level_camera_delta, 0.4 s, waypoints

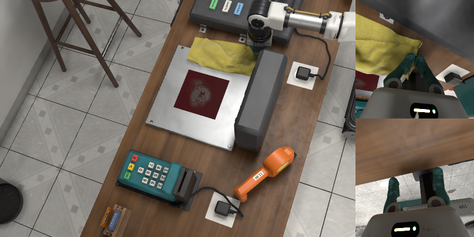R 393 1198 911, -1 100 0, 36 0 93, 72. L 85 1223 701, 1 100 -4, 99 -1 -16, 0. Camera 1256, -13 92 37, 99 14 0

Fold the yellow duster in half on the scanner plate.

R500500500 L505502504500499499499
